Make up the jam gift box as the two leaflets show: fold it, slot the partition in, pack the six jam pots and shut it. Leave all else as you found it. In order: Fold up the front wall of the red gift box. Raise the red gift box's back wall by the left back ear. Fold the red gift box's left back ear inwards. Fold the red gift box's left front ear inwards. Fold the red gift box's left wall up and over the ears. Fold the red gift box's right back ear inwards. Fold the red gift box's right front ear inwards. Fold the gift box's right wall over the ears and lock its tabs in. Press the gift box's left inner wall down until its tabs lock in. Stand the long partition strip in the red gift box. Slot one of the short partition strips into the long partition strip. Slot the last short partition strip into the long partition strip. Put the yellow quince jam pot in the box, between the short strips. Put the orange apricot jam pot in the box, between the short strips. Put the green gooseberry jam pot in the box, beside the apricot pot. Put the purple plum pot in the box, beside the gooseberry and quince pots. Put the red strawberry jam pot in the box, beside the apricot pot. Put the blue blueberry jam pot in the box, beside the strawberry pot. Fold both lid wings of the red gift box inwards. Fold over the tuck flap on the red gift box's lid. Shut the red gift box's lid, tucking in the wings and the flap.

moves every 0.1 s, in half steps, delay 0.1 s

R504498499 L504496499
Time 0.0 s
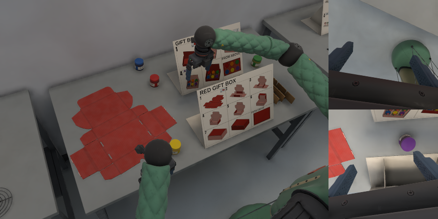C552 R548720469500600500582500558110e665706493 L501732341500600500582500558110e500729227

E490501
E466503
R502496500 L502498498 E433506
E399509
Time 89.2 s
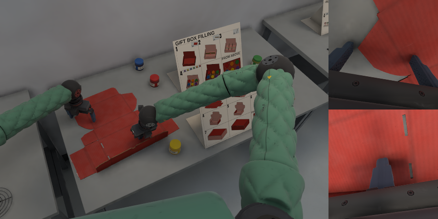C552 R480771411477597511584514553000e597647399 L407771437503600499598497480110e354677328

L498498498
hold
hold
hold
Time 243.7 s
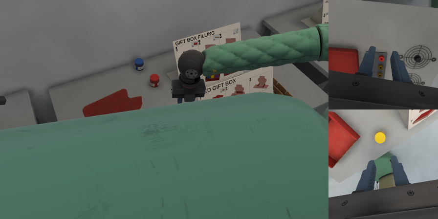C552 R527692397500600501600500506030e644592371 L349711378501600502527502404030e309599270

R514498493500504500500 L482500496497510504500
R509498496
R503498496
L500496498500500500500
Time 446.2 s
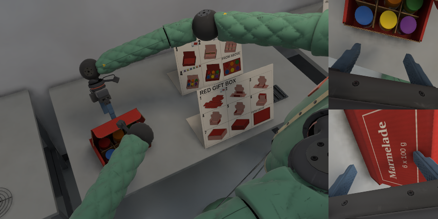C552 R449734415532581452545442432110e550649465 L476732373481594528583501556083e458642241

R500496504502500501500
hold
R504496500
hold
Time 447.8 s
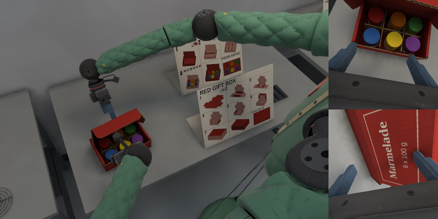C552 R448734416532582452545443432110e550648465 L464735373463575555583500556097e467647227

L465502505528500521500e520524484
L463502506529500519500
L459500509529500519506
L460502513529500519500
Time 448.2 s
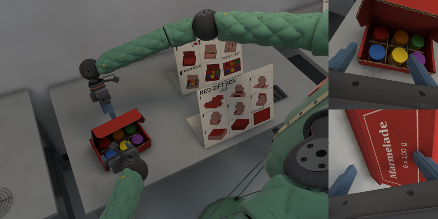C552 R448734416532582452545443432110e550648465 L456736374454556569583500556097e472652222

L461502520527500518500
L469506528522500516500
L473508532516500513497e507548529
L481510535
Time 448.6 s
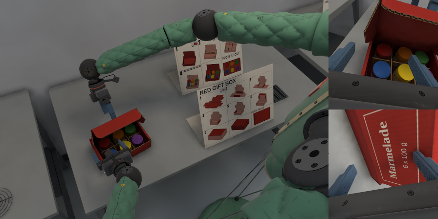C552 R448734416532582452545443432110e550648465 L448737379448538577583500556103e476662224

L481510533
L488508528502498501500
L493504517
L499500508500500500500
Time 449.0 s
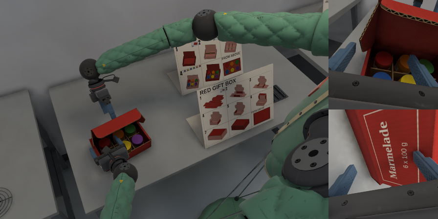C552 R448734416532582452546443432110e550648465 L444740385447534578583500556100e476667229

hold
hold
L504498502
hold
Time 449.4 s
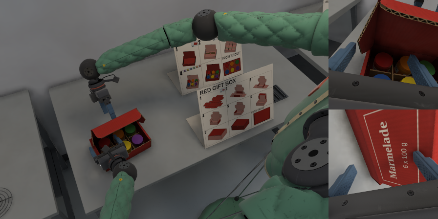C552 R448734416532582452546443432110e550648465 L443740386447534578583500556100e476667229

L507496509
L511494515
L514492517
L518494514
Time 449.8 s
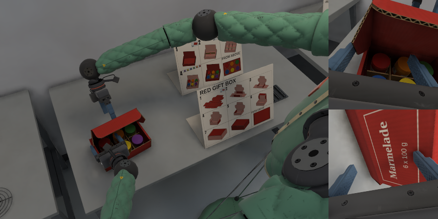C552 R448734416532582452546443432110e550648465 L445740388447534578583500556100e475668231

L521496511e492508518
L523496512
L521496513
L520496515
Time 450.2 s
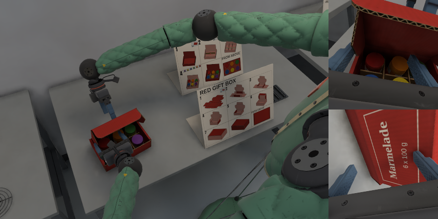C552 R448734416532582452546443432110e550648465 L449740391447534578583500556100e475669233

L519496517
L516494518
L512494518
L510494517
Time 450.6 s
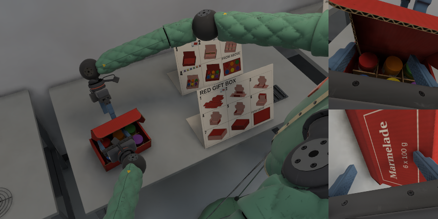C552 R448734416532582452546443432110e550648465 L451739394447534577583501556100e474671236

L508494517
L506494511
hold
hold
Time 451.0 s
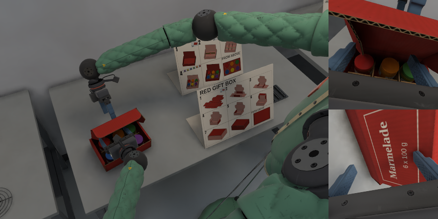C552 R448734416532582452546443432110e550648465 L452739396447534577582500557101e474672237

L502498496
L500500489
L497502481
L496502479e499490493
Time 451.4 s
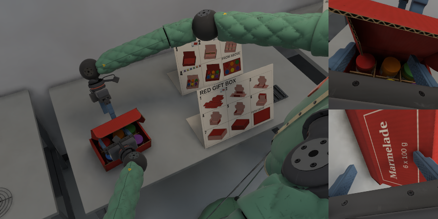C552 R448734416532582452546443432110e550648465 L451740394447534577583501556100e475671235

L493502480
L492502479
L492502479
L491500481
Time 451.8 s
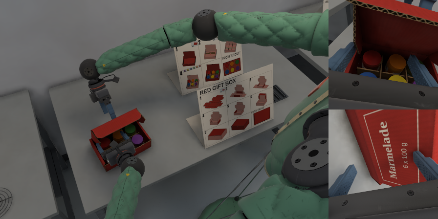C552 R448734416532582452546443432110e550648465 L449741389447534578583500556100e475669232

L493500482
L495500481
L499500482
L502502486
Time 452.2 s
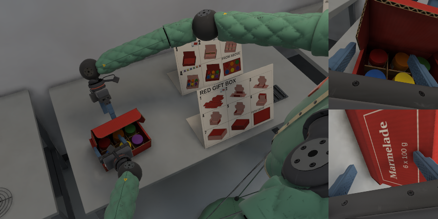C552 R448734416532582452546443432110e550648465 L448741385447534578583500556100e476668229

L503500493
hold
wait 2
L511500500
L521502502
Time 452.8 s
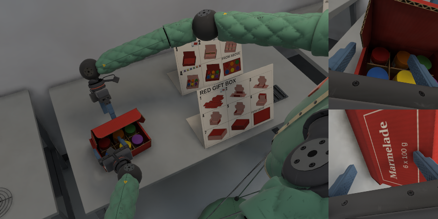C552 R448734416532582452546443432110e550648465 L448742384447534578583500556100e477668228

L531502504
L541502511e499516517
L550500521
L554498532
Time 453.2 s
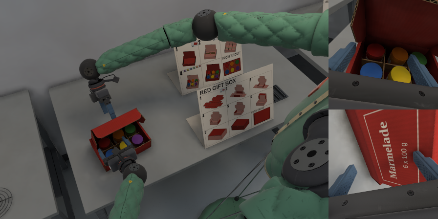C552 R448734416532582452546443432110e550648465 L455743386447534578583500556100e477671230

L562500539e499532539
L566498543
L569496547
L566498543e503536545
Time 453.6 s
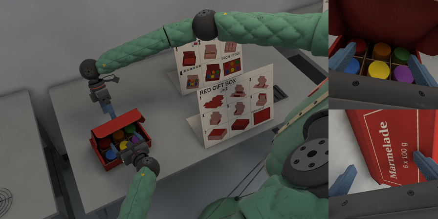C552 R448734416532582452546443432110e550648465 L467743395447534578583500556100e478678238

L561496541
L546492539
L528490536
L506486533e490506535
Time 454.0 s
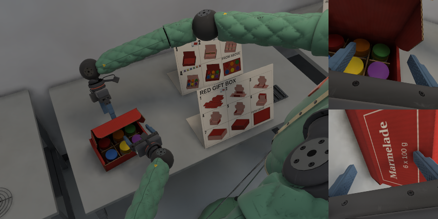C552 R448734416532582452546443432110e550648465 L479743404447534578583500556100e479685246

L492486525
L487488514
L483492504
L483494495
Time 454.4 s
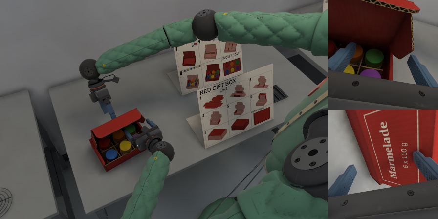C552 R448734416532582452546443432110e550648465 L476740408447534578583500556100e478684248

L482496490
L485496489
L489496491
L491498492
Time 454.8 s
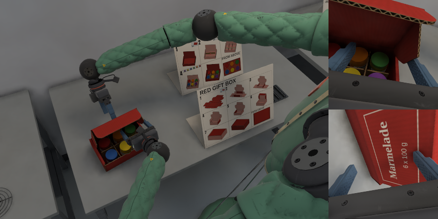C552 R448734416532582452546443432110e550648465 L472740406447534578583500556100e477682246

hold
hold
L502496501
Le492496508
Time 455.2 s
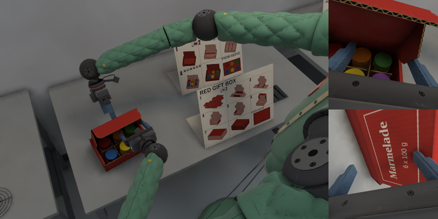C552 R448734416532582452546443432110e550648465 L471740405447534578583500556100e477681245

hold
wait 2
L503498499500500500500
R503498497 L503500499
R506500496 L504500500
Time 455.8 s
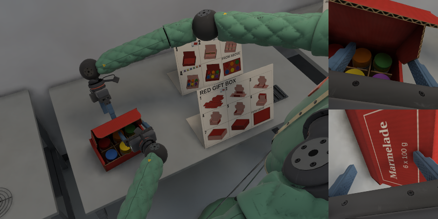C552 R448734416532582452546443432110e550648465 L471740405447534578583500556100e477681245

R507502494 L507502499502500501500
R509502493 L505504498
R510504491 L506506496502500501500
R509504493 L505504498
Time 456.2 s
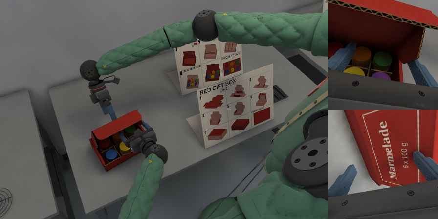C552 R449735415532582452546443432110e550649465 L472742405447534578583500556100e478682245

R509506493 L505506498502500501500
R509506493 L505506498
R509506493 L505508498501500503500
R509506493 L505506498
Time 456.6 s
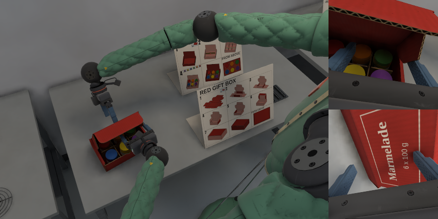C552 R450737413532582452546443432110e551650465 L472743404447532579583500556100e479684245

R508506492 L503504497502500501500
R507504494 L503502499
hold
hold
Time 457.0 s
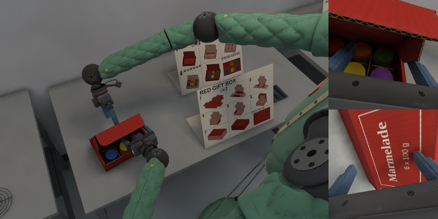C552 R451738412532582452546443432110e551651465 L473745404447531579583500556100e480684244

R504500500 L502498501
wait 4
L502498501
hold
hold
L509494495
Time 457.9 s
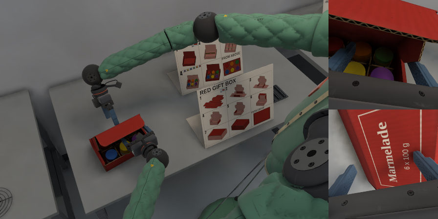C552 R451738412532582452546443432110e551651465 L472745404447531579583500556100e480685244

L515490489
L522486479e499492491
L526484470
L530480461497500501500
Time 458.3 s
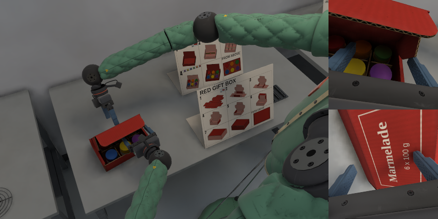C552 R451738412532582452546443432110e551651465 L476743400447531579583500556100e481683241

L534474451494500498503e496474468
L532470446492500494500
L529468443487500490496
L520480448479500487500
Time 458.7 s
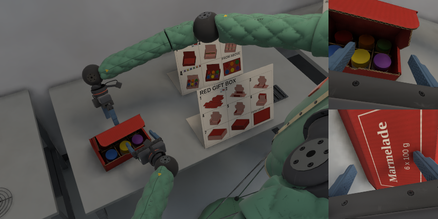C552 R451738412532582452546443432110e551651465 L482738388448539576583500556103e480675231

L508490456474500485489e471444486
L501496461473500482500
R504498502500500500500 L496498464471500481497
L495500465471500481500
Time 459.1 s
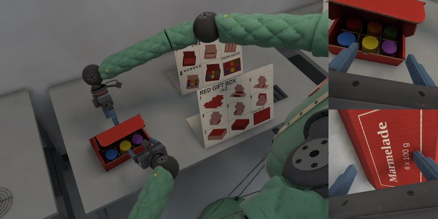C552 R451738412532582452545442432110e551651465 L482737379455559567583500556089e475664228

L495498472473500482500
L492492479473500482500
L491490485471500481496e466458525
L491490492471500481500
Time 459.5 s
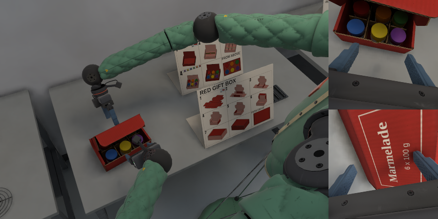C552 R451738412532582452545442432110e551651465 L480736374464577553583500556085e469655229

L488488497473500482500
L489486500475500483500
L490486502478500484500
L491486505481500488500
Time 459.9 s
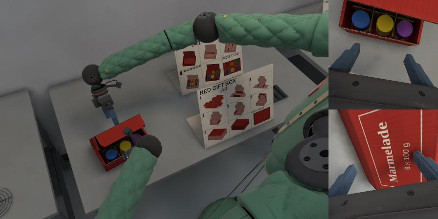C552 R451738412532582452545442432110e551651465 L477734373475589538583500556085e464650235

L491488505484500491503
L494490504488500493500
L498492504492500494500
L501494503
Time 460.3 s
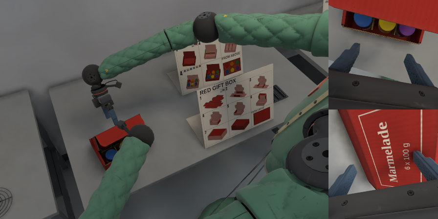C552 R451738412532582452545442432110e551651465 L476732374480594529583500556088e461648239

L502496501498500499496
hold
hold
hold
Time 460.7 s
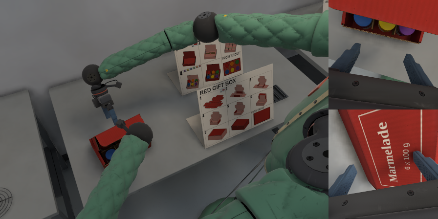C552 R451738412532582452545442432110e551651465 L475732374481594529583500556084e461648240

hold
R503500497
R503502497502500501500
R504506495
R505506493
R508506492
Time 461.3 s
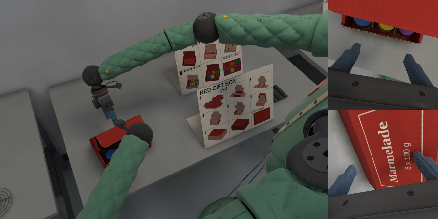C552 R451740411532582453545443432110e551651464 L475732374481594529583500556084e461648240

R508506492
R508508492
R508508492
R508506492
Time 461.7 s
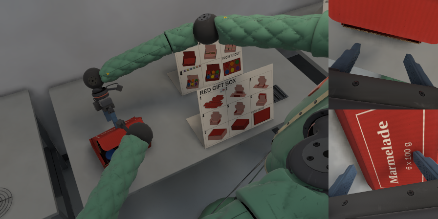C552 R452741409532582452545443432110e551652464 L475732374481594529583500556084e461648240

R508506492
R507506494
R507506494
R506508496
